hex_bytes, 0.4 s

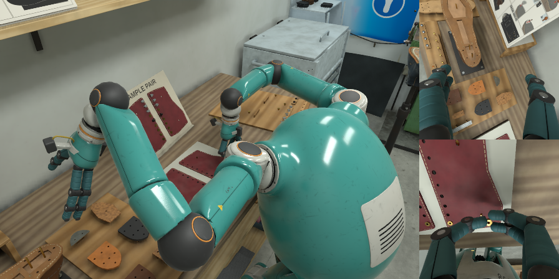R 72 726 916, 0 100 0, 56 0 83, 2, tips 0 -11 130, 12 7 129, -12 10 130. L -319 482 489, -54 82 -18, -55 -19 81, 126, tips 0 75 145, 12 -74 147, -12 -74 147. Base. Camera 1611, 0 58 81, 100 0 0

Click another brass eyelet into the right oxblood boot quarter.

7CB41C895800800800FF0800800800800800800800800800800800800800800800000800800800800800800800800800800800800
